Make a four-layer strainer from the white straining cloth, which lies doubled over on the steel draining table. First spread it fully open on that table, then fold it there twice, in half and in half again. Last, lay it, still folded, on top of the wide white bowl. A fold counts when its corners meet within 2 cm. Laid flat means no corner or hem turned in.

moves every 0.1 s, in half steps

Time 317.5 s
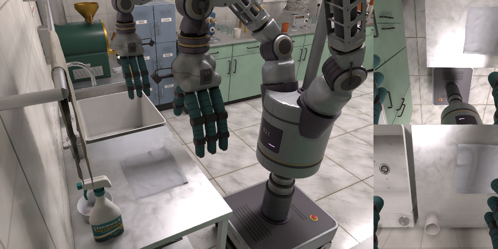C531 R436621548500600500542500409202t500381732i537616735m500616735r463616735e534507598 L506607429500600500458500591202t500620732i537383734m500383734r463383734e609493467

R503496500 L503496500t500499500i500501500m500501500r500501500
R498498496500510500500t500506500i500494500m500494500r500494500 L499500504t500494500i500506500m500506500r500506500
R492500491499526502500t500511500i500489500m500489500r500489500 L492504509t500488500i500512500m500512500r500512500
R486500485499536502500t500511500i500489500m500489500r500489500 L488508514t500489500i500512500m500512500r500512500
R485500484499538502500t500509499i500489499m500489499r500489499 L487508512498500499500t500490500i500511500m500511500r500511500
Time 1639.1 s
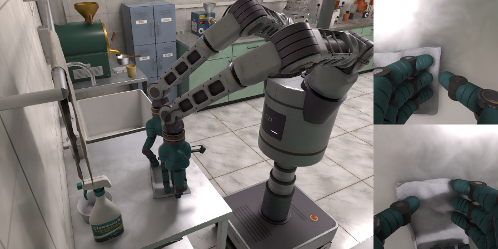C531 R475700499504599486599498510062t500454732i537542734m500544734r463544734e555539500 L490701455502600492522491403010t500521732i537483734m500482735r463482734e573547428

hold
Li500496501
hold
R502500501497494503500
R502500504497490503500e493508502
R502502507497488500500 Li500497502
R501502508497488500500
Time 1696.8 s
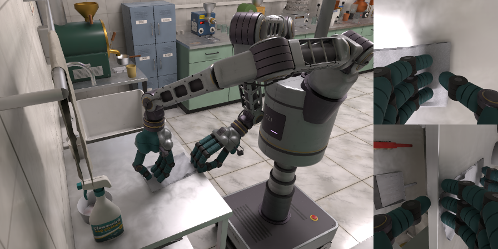C531 R518707499429562467444422473020t500475732i537523735m500524735r463523735e556549496 L464697475492600496413491451010t500521732i537482734m500482735r463483735e562558439

R503496503
R502492501500500497500t500498500i500501500m500499499r500500499
R497490500501500493500r500501499
R494488500506500487500t500497500i500502500m500501500r500503500
R493490499509500484500i500502500m500503501
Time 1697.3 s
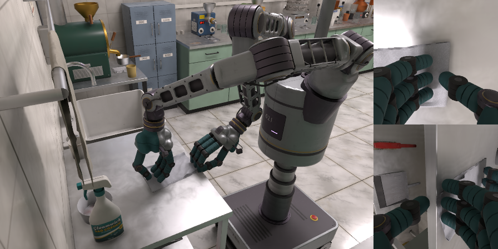C531 R517706499433567469440426471022t500473732i537524735m500523734r463524734e555544499 L464697475492600496413491451010t500521732i537482734m500482735r463483735e562558439

R493490496510500479500t500498500i500503500m500504501r500503501
R491492498510500479500t500498500i500503500m500504500r500503500
R493492499509500481500t500498500
R497496500505500488500
R500500500502500494500
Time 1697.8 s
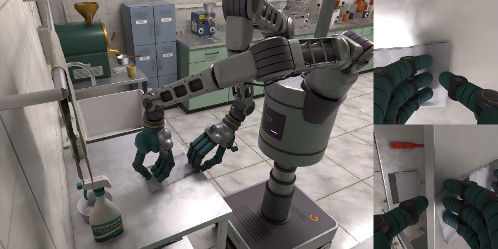C531 R516706499443578474430437466029t500470732i537527735m500527734r463527734e551529507 L464697475492600496413491451010t500521732i537482734m500482735r463483735e562558439

R502504501
R502502501500500497500
R500502503
R500502503501500496500r500499500
R502502501
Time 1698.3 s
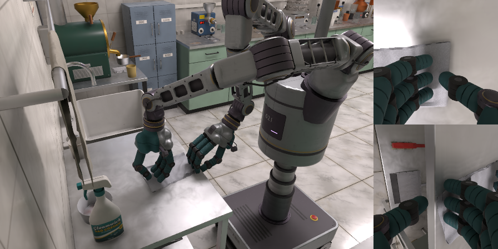C531 R516706499444579474429438466030t500470732i537527735m500529735r463528735e550528508 L464697475492600496413491451010t500521732i537482734m500482735r463483735e562558439

Rm500498500
hold
Rm500497500r500498500
R502504501500500500500t500502500i500498500m500496500r500497500
R505504504496500505500m500499500r500499500
R509506505494500510500t500505498i500497499m500498499r500498499
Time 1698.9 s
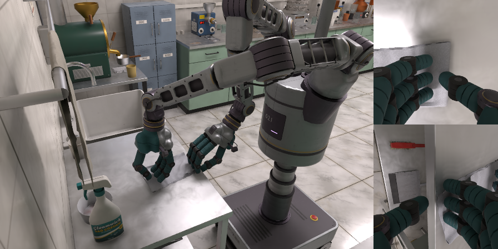C531 R516706499442577473431436467029t500472732i537526735m500529735r463528735e550529507 L464697475492600496413491451010t500521732i537482734m500482735r463483735e562558439

R510506506493500515500t500503500i500497500m500499500r500495500
R510504506491500516500t500502499i500499499m500497499r500497499
R510504506490500521500t500503499i500498499m500496499r500497499
R510506506489500522500t500503499m500496499r500497499
R510504506489500522500t500500501i500499501m500498500r500498500
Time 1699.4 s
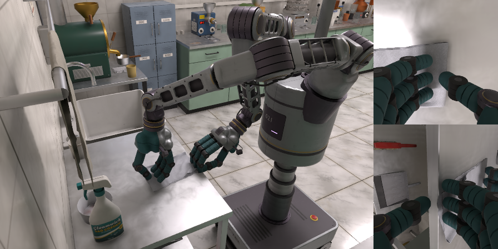C531 R518707500430564468442423473022t500476731i537523734m500526734r463526734e554545499 L464697475492600496413491451010t500521732i537482734m500482735r463483735e562558439

R509502505491498519500t500502501i500497501m500496500r500496500
R507500504494498513500r500496500
Rm500496500r500496500
Rm500499500r500499500
Rt500504499i500497499m500498499r500497499
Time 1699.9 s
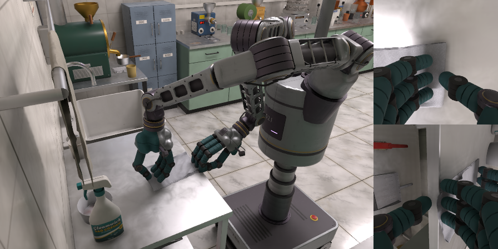C531 R519707500426558465448418475017t500477731i537521735m500523735r463523735e557555494 L464697475492600496413491451010t500521732i537482734m500482735r463483735e562558439

hold
R502498501497500503500
R502498501496500507500
R503498503496500507500m500498500
R503496503498500506500
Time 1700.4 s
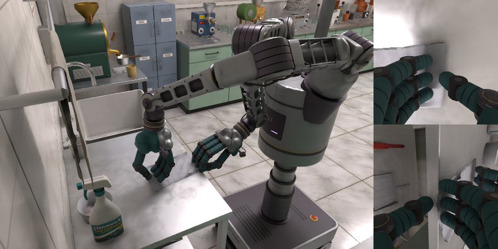C531 R519707500424554464451416476013t500480731i537519734m500521734r463521734e559559493 L464697475492600496413491451010t500521732i537482734m500482735r463483735e562558439

R502494501t500501500
R499492502500500500500i500499500r500498500
R499490502505500488500t500503499i500498500m500499500r500498500
R499488502510500479500t500502501i500497501m500497501r500497501
R500490503507500482500i500497501m500497501r500496501
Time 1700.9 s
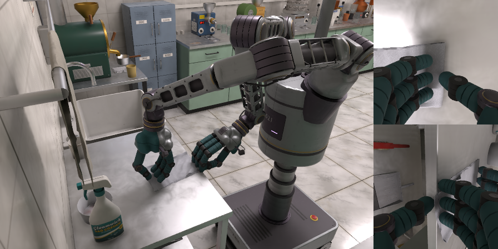C531 R519706500428561466445421473008t500482731i537517734m500519734r463519735e557552496 L464697475492600496413491451010t500521732i537482734m500482735r463483735e562558439

Rt500502501i500496500m500496500r500496500
Rt500503501i500495500m500495500r500494500
Rt500504501i500495500m500495500r500494500
R502498501t500504500i500499500m500495500r500494499
Rt500505500i500501500m500494500r500497499
